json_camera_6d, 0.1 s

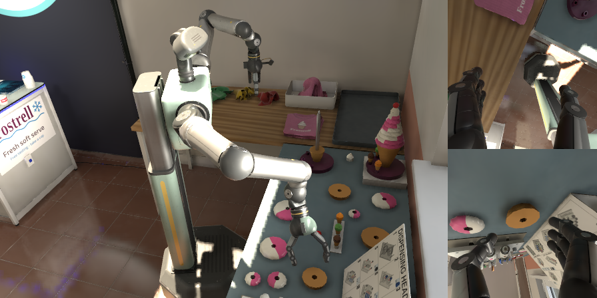R 294 377 1276, 20 98 -7, 97 -21 -15, 88, tips 0 -54 145, 23 52 147, 0 52 147, -23 53 147. L 160 -320 1889, 9 83 55, 0 55 -83, 126, tips 0 76 145, 23 -74 147, 0 -74 147, -23 -74 147. Base. Camera 1902, -10 -83 -55
{"right": {"position": [0.294, 0.377, 1.276], "rotation": [0.165, 0.032, 0.986, 0.965, -0.210, -0.154], "gripper": 0.088, "thumb": [0.000, -0.054, 0.145], "index": [0.023, 0.052, 0.147], "middle": [0.000, 0.052, 0.147], "ring": [-0.023, 0.053, 0.147]}, "left": {"position": [0.160, -0.320, 1.889], "rotation": [0.996, -0.079, -0.048, 0.004, 0.554, -0.832], "gripper": 0.126, "thumb": [0.000, 0.076, 0.145], "index": [0.023, -0.074, 0.147], "middle": [0.000, -0.074, 0.147], "ring": [-0.023, -0.074, 0.147]}, "base": [0.000, 0.000, 0.000]}

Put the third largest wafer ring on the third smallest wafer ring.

{"right": {"position": [0.302, 0.400, 1.275], "rotation": [0.165, 0.032, 0.986, 0.965, -0.209, -0.155], "gripper": 0.088, "thumb": [0.000, -0.054, 0.145], "index": [0.023, 0.053, 0.147], "middle": [0.000, 0.053, 0.147], "ring": [-0.023, 0.053, 0.147]}, "left": {"position": [0.160, -0.319, 1.889], "rotation": [0.996, -0.079, -0.048, 0.003, 0.553, -0.833], "gripper": 0.126, "thumb": [0.000, 0.076, 0.145], "index": [0.023, -0.074, 0.147], "middle": [0.000, -0.074, 0.147], "ring": [-0.023, -0.074, 0.147]}, "base": [0.000, 0.000, 0.000]}
